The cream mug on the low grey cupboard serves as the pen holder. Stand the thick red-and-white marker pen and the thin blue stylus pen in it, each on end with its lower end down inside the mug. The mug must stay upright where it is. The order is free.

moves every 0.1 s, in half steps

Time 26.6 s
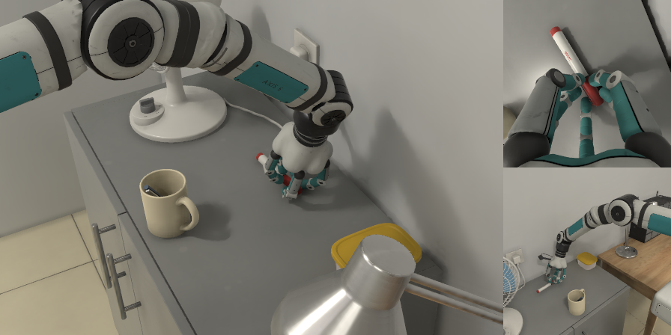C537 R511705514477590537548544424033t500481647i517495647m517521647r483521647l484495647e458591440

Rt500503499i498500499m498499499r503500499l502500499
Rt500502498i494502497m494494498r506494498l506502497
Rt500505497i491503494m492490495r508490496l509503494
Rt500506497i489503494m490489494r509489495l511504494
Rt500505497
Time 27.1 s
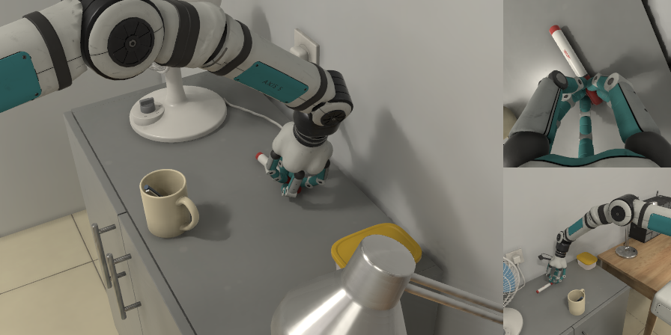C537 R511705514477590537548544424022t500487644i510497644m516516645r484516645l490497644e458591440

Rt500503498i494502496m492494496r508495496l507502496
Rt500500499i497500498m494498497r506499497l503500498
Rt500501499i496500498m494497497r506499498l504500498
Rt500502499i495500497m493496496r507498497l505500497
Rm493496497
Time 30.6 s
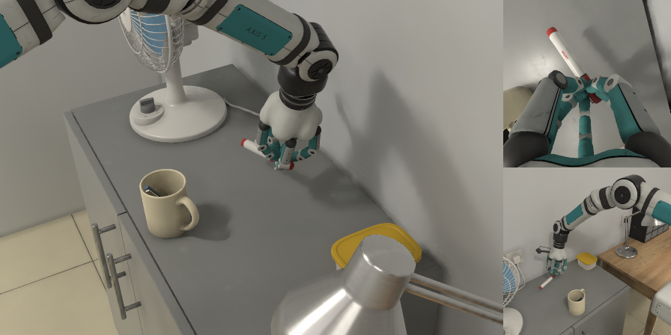C537 R507689511481594527557533425017t500488643i508499642m515513644r486512644l493499643e453573441

hold
hold
hold
hold
hold
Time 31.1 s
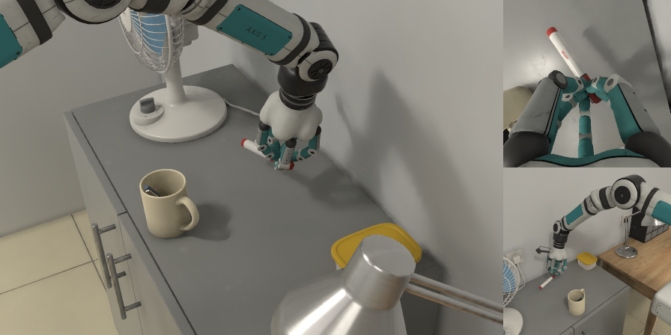C537 R507689511481594527557533425017t500488643i508499642m515513644r486512644l493499643e453573441

hold
hold
hold
hold
hold
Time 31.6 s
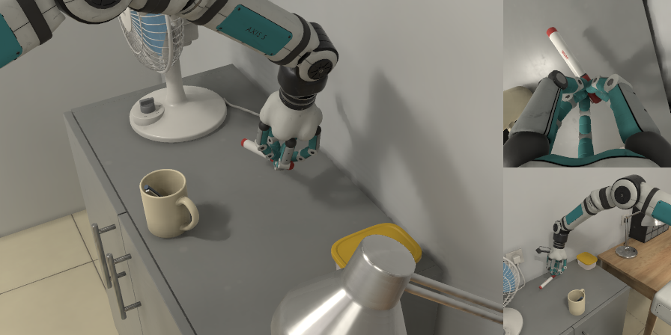C537 R507689511481594527557533425017t500488643i508499642m515513644r486512644l493499643e453573441

hold
hold
hold
hold
hold
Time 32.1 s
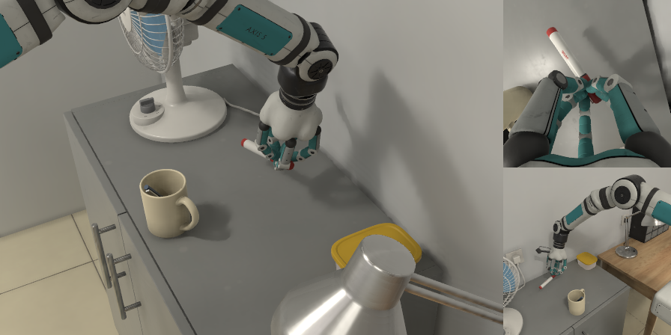C537 R507689511481594527557533425017t500488643i508499642m515513644r486512644l493499643e453573441

hold
hold
hold
hold
hold
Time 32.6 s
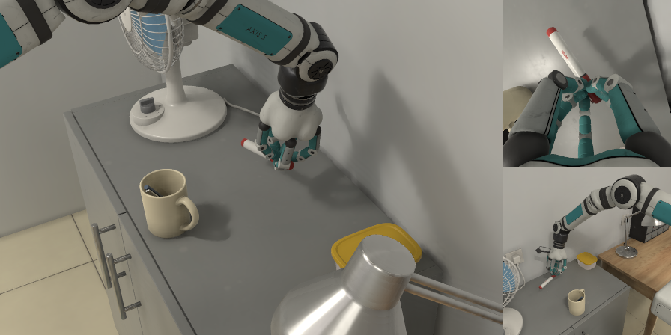C537 R507689511481594527557533425017t500488643i508499642m515513644r486512644l493499643e453573441

hold
hold
hold
hold
hold
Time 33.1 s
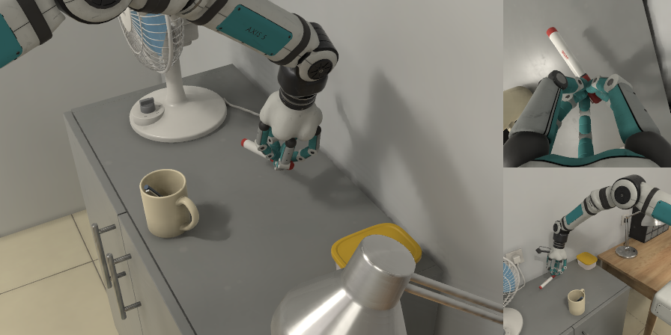C537 R507689511481594527557533425017t500488643i508499642m515513644r486512644l493499643e453573441

hold
hold
hold
hold
hold
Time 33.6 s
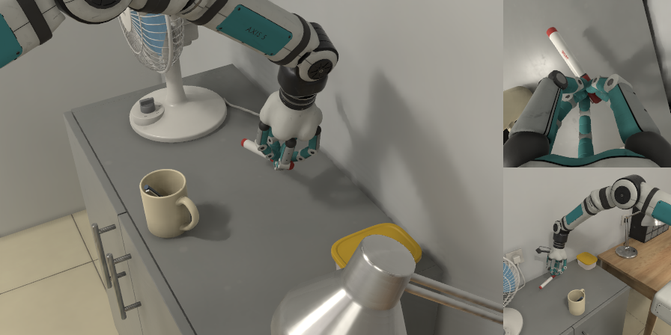C537 R507689511481594527557533425017t500488643i508499642m515513644r486512644l493499643e453573441

hold
hold
hold
hold
hold
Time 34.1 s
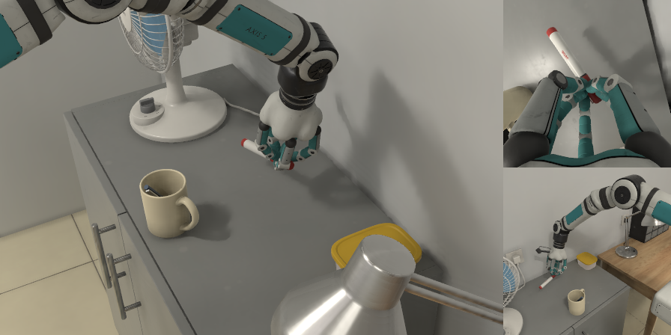C537 R507689511481594527557533425017t500488643i508499642m515513644r486512644l493499643e453573441

hold
hold
hold
hold
R487476491497496495500
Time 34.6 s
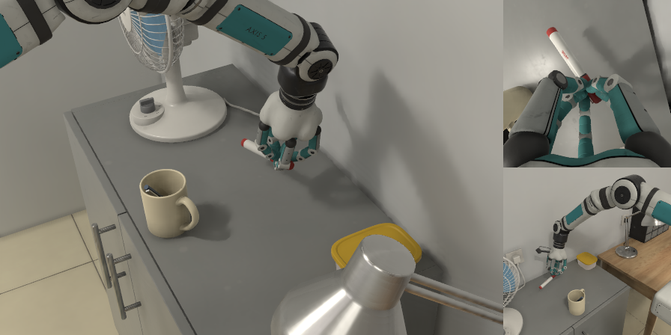C537 R507689511481594527557533425017t500488643i508499642m515513644r486512644l493499643e453573441

R473456484491490488500
R464444480487486483500
R463446478482484480500
R466448482481480476500
R469454483481480476500
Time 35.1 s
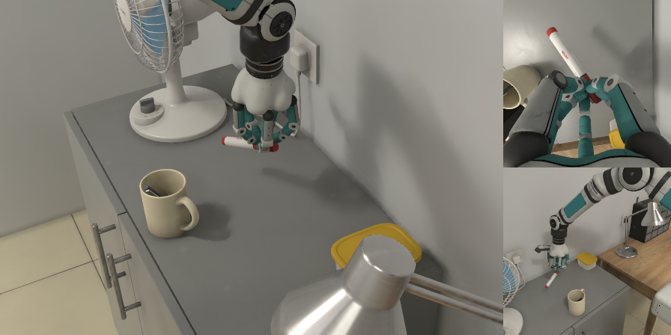C537 R499676506496599512572511431017t500488643i508499642m514513644r486512644l493499643e443556441

R469456485481480476500
R470456487483480475500
R470458487483480475500
R472460487481480474500
R472462489481480474500
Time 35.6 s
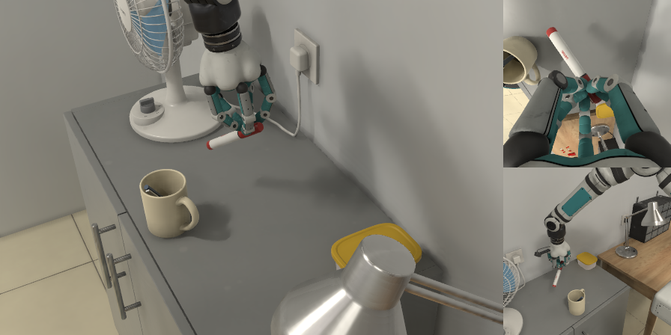C537 R492666503519598497583483446017t500488643i508499642m515513644r486512644l493499643e431543441

R470464489483480475500
R470466489483482475500
R472468487481482476500
R471472485481482474500
R469476485481480474500
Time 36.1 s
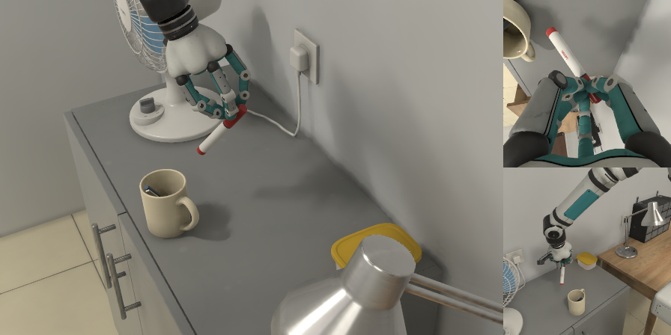C537 R485658500542590487583456466017t500488643i508499642m515513644r486512644l493499642e420536440

R467480486483480475500
R469482483483480475500
R466484482483480475500
R461488483485480475500
R456494482488478476500
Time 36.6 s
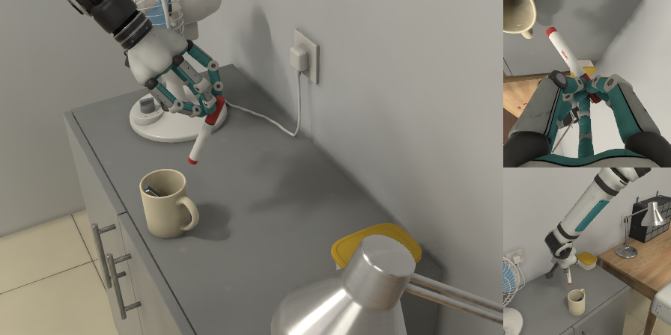C537 R476654496564576485575435490017t500488643i508499642m515513644r486512644l493499642e410532440

R452500483488478478500
R452510481492482484500
R454518483495488489500
R472514487
hold
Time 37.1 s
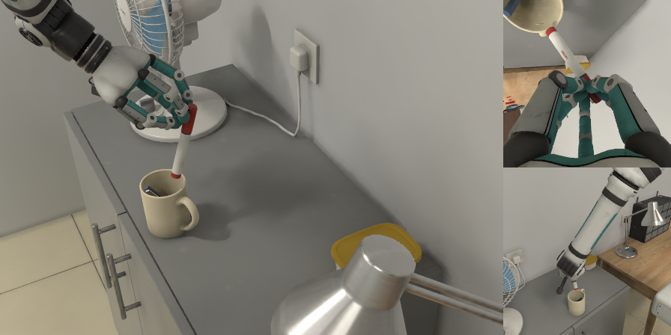C537 R467656493573567489568426502017t500488643i508499642m515513644r486512644l493499642e404531442

hold
hold
hold
hold
hold
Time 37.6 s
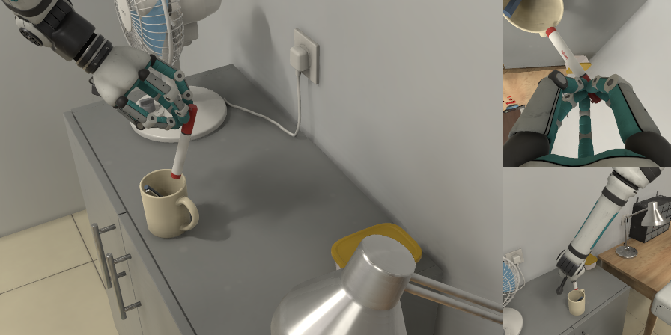C537 R467656493573567489568427502017t500488643i508499642m515513644r486512644l493499642e404531442

hold
hold
hold
hold
hold
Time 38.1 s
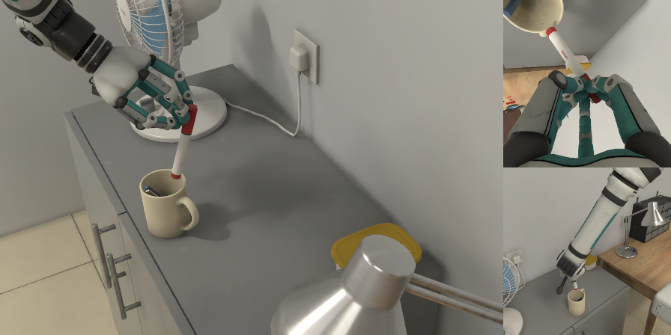C537 R467656493573568489568427502017t500488643i508499642m515513644r486512644l493499642e404531442

hold
hold
hold
hold
hold
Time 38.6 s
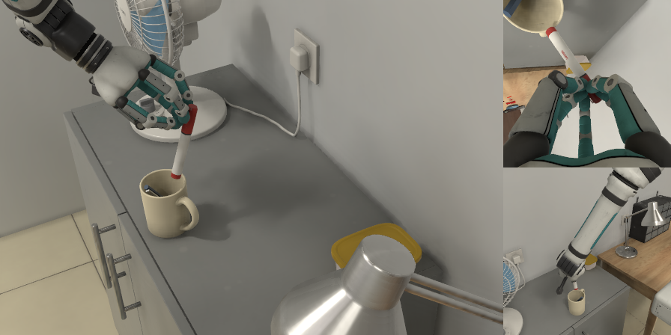C537 R467656493573568489568427502017t500488643i508499642m515513644r486512644l493499642e404531442

hold
hold
hold
hold
hold
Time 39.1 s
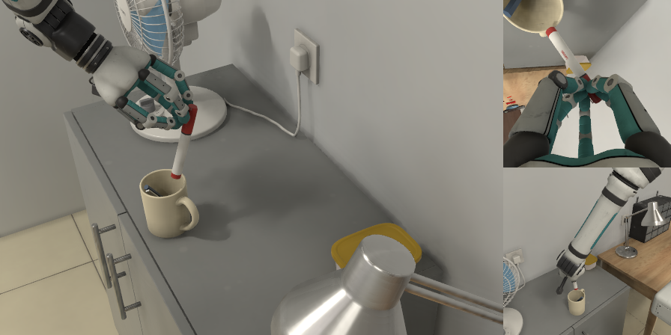C537 R467656493573568489568427502017t500488643i508499642m515513644r486512644l493499642e404531442

hold
hold
hold
hold
hold
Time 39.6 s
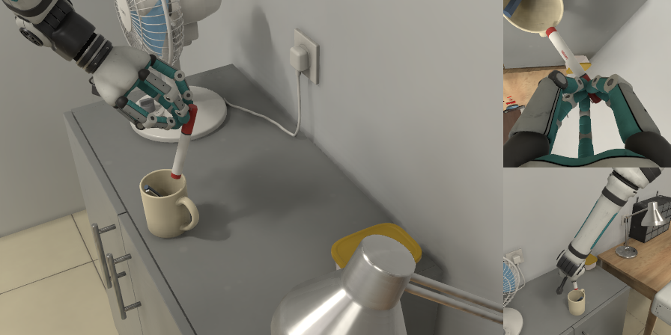C537 R467656493573568489568427502017t500488643i508499642m515513644r486512644l493499642e404531442

hold
hold
hold
hold
hold
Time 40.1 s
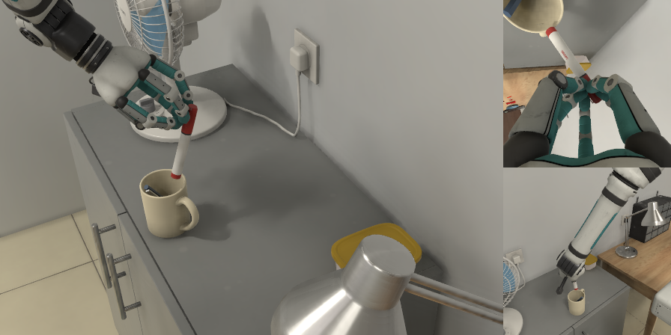C537 R467656493573568489568427502017t500488643i508499642m515513644r486512644l493499642e404531442

hold
hold
hold
hold
hold
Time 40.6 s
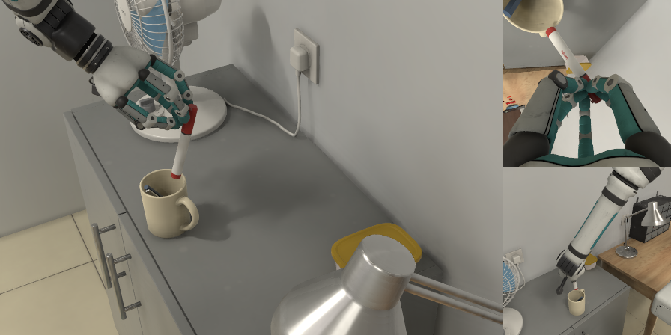C537 R467656493573568489568427502017t500488643i508499642m515513644r486512644l493499642e404531442

hold
hold
hold
hold
hold
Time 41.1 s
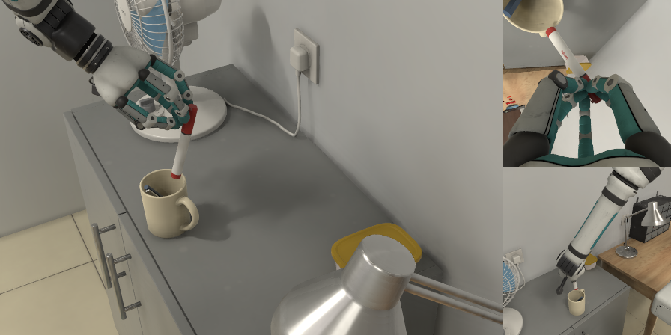C537 R467656493573568489568427502017t500488643i508499642m515513644r486512644l493499642e404531442

hold
hold
hold
hold
hold
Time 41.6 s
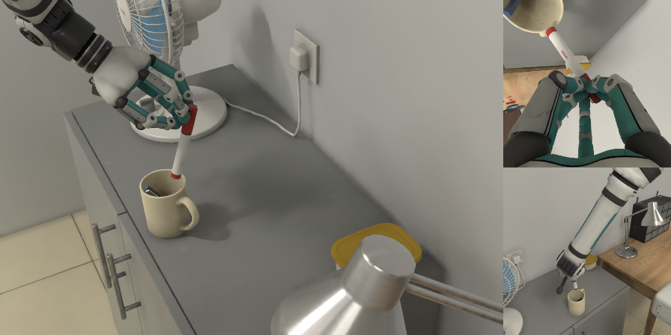C537 R467656493573568489568427502017t500488643i508499642m515513644r486512644l493499642e404531442

hold
hold
hold
hold
hold
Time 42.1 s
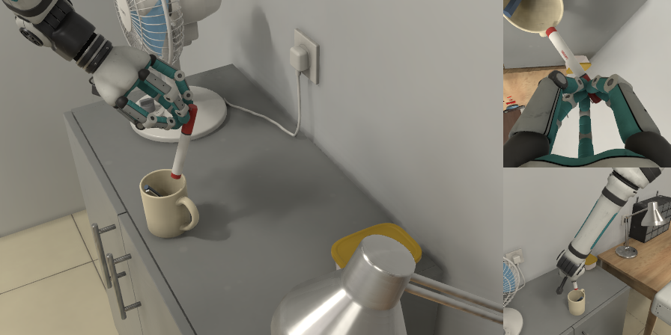C537 R467656493573568489568427502017t500488643i508499642m515513644r486512644l493499642e404531442

hold
hold
hold
hold
hold
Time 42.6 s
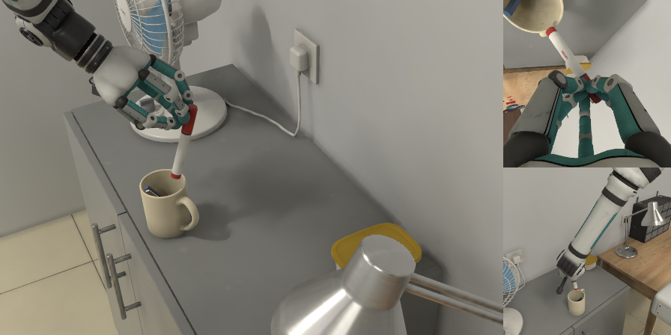C537 R467656493573568489568427502017t500488643i508499642m515513644r486512644l493499642e404531442

hold
hold
hold
hold
hold
